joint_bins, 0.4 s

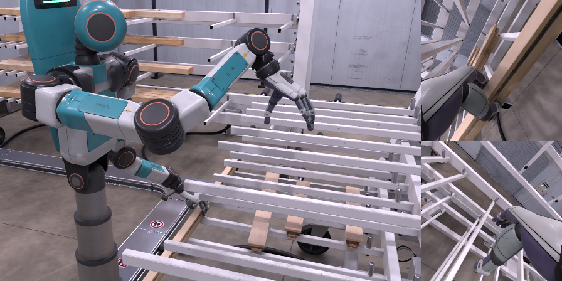R joints 85 11 -56 80 43 -100 52, 624 14 666, 0 0 -100, 100 0 0, 93, tips 15 -10 122, 21 103 119, 4 105 123, -13 105 119, -28 101 98. L joints -11 5 59 59 79 -44 -122, 200 516 29, 19 29 -94, -98 13 -16, 25, tips 17 -28 122, 21 -69 122, 4 -68 122, -13 -67 119, -27 -69 108. Torso joints 479. Camera 745 -1036 1008, -28 89 -36, 95 31 1

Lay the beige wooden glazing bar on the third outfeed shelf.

128 128 128 129 128 128 128 255 128 128 128 128 128 128 128 128 128 128 128 128 128 128 128 120 123 124 151 119 127 148 28 128 128 128 128 128 128 128 128 128 128 128 128 128 128 128 128
